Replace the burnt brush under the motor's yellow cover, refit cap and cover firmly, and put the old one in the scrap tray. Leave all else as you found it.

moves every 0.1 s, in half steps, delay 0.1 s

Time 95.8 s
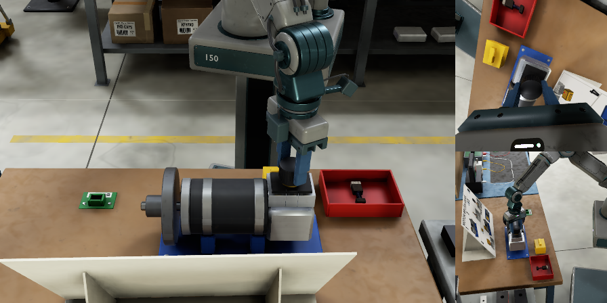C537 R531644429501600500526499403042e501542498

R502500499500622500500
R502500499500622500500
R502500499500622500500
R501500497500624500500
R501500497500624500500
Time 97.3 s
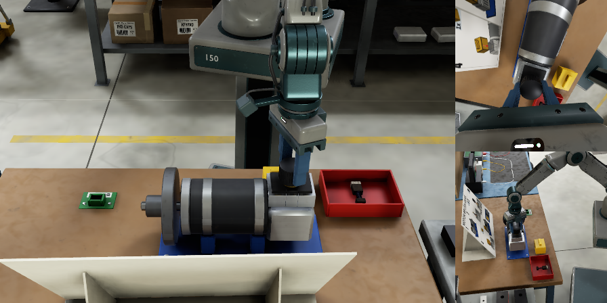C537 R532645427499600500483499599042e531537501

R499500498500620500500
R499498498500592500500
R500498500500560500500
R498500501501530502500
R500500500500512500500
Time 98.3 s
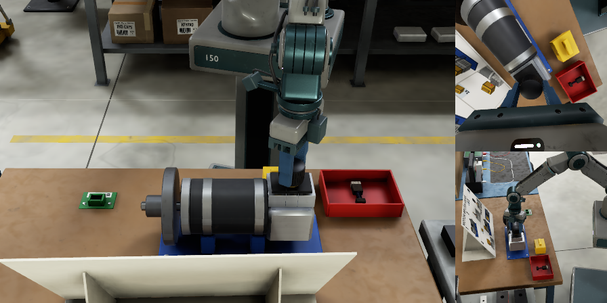C537 R531644427499600501550499587056e537538501

hold
R498490501
R497472499
R498456514500498500500
R500446542500492500500
R502458577500482500500
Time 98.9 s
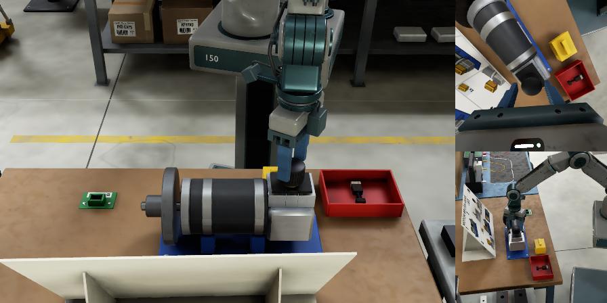C537 R531638429499600501549499587056e537532506

R500488609500468500500
R499532621500458500486
R498570610500454500500
R500596582503456501500
R500610551503462501500
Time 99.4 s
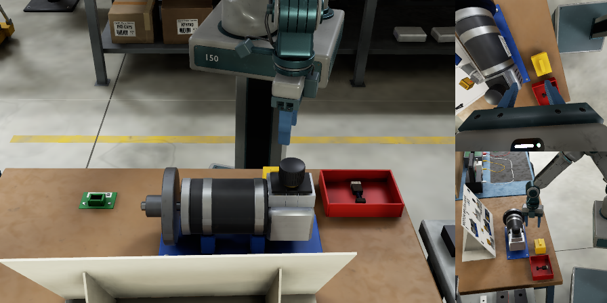C537 R531641453499600500523500597056e534522518

R501600526500472500500
R501574511500484500500
R500542504500492500500
hold
hold
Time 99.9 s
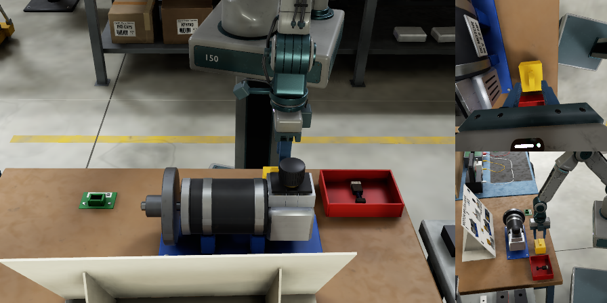C537 R532663460498600501500499600042e534530508

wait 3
R500500500
hold
hold
R500516500
R503530501
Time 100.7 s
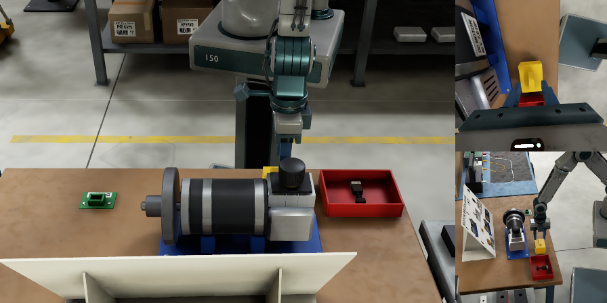C537 R532663460498600501501499600042e534531507

R503534501
R503528501
R500516500
hold
R500500500
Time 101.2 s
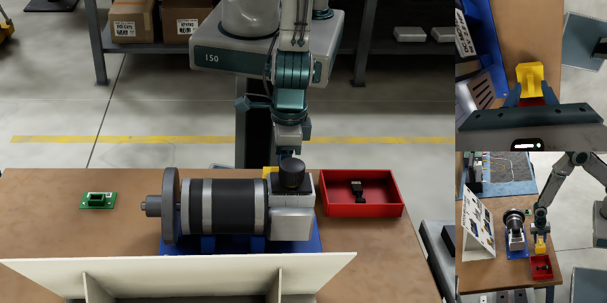C537 R532670460498600501501499600042e534534504

R501500502500500500460
R500500500500500500460
R500500500500500500473
hold
hold
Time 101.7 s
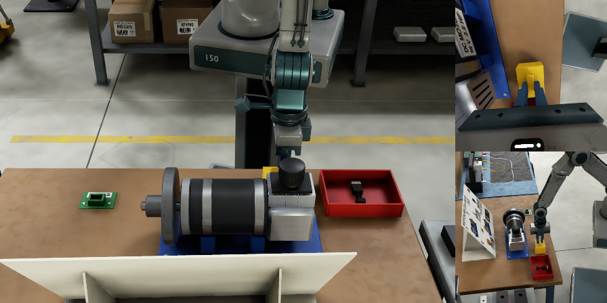C537 R532670460498600501501499600013e534535504

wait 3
R500490500
R500478500
R500458500
R498448501e489466532
R498452501e489470528
R497468499e494482519
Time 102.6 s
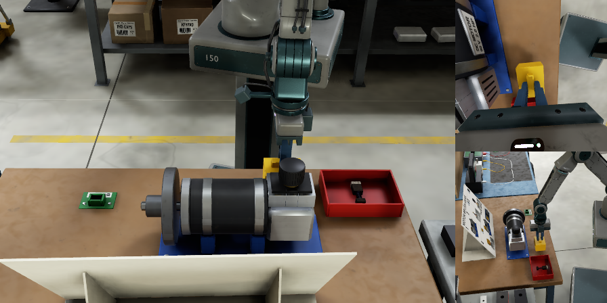C537 R532661460498600501501499600013e533528510

R500486500e500492509
Re502498504
hold
hold
R499484498
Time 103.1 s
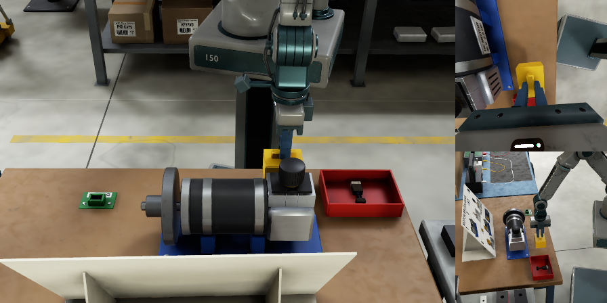C537 R532659460498600501501499600013e533527511

R499462498
R500428491
R501402484
R500386469
R499386452
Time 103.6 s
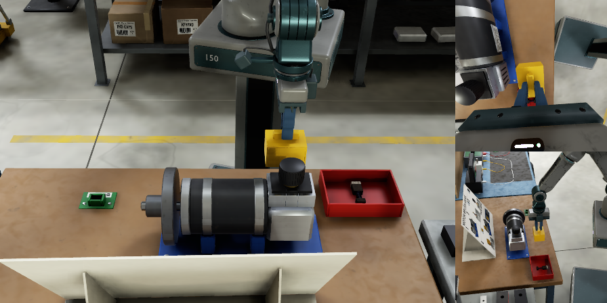C537 R532643458499600501501499600013e532521518

R500400427
R498420405
R497450393
R495476393
R497500417
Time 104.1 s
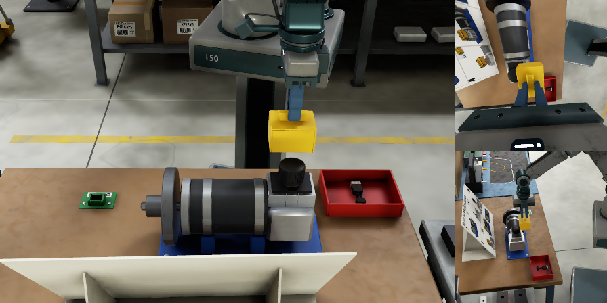C537 R531622433498600502501498600013e531525514

R499510447
R500510478
hold
R500500500
hold
hold
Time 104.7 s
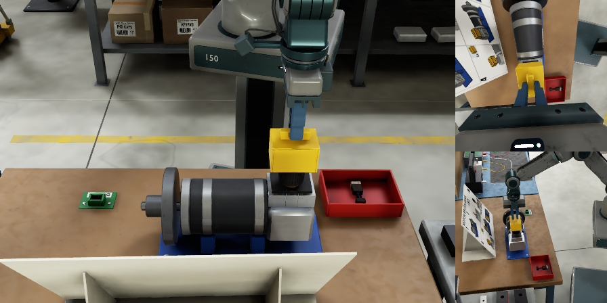C537 R531623426498600501501499600013e532529508

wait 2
R501506502
R502514504
R501526502501498497500
R498534496505498496500
R495536494508500494500
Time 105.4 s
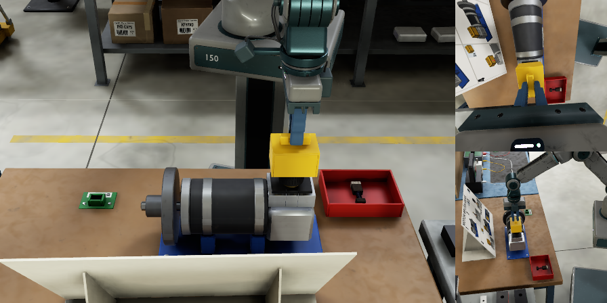C537 R531628427500600502500498600013e531531506

R495534494510500493500
R496526495505500493500
R496518500
R500508504
R505502506
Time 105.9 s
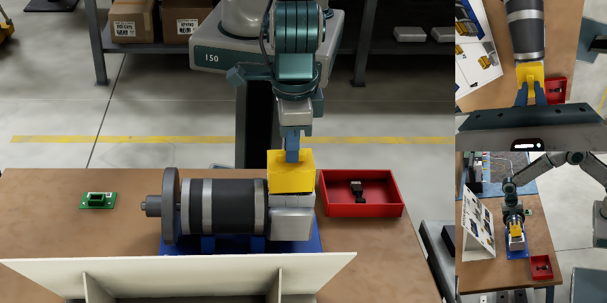C537 R530634426504600507500493600013e529535502

R509498505
R507500505
R508500507499500503500
R508502507497500504500
R508506507494500505500
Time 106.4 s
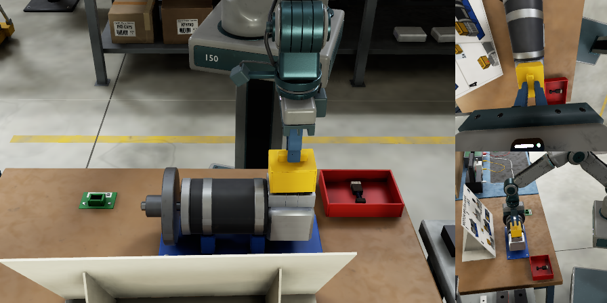C537 R531634427501600504500496600013e531534503

R507508505493500503500
R504512503496500502500
R499514498
R499512498
hold
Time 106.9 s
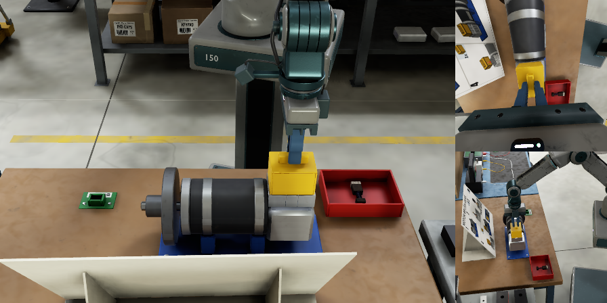C537 R532636427498600501500499600013e533533504

hold
R502508499
R502504499500500500532
hold
hold
hold
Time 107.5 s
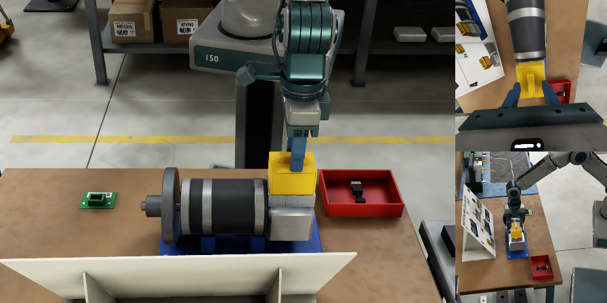C537 R532636427498600501500499600045e533534504

R500496500
R500482500
R502464504
R510444520
R522434541500500500515
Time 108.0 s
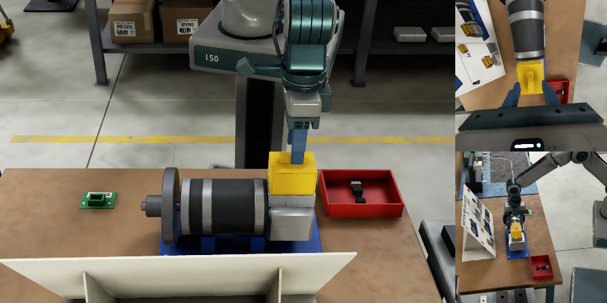C537 R532631427498600501500499600045e533532506

R538428559
R545432569
R540450559
R528470540
R513486518
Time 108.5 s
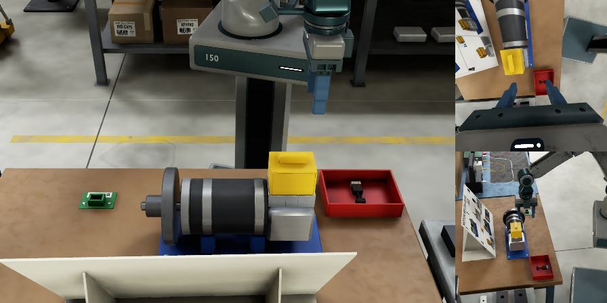C537 R541616442498600500500500600060e534520521

hold
hold
hold
hold
hold
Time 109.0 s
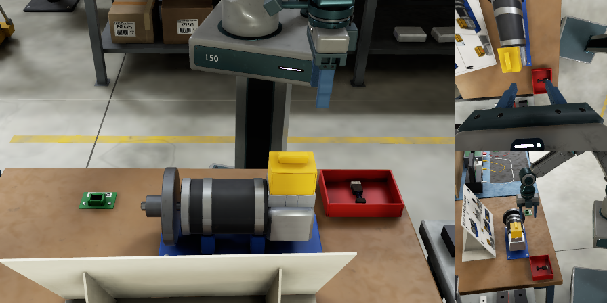C537 R542615443498600501500499600060e534519523

R500500500
hold
hold
hold
hold
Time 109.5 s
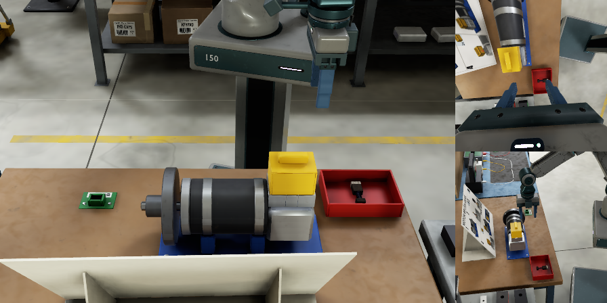C537 R542615443498600501500499600060e534519523

done
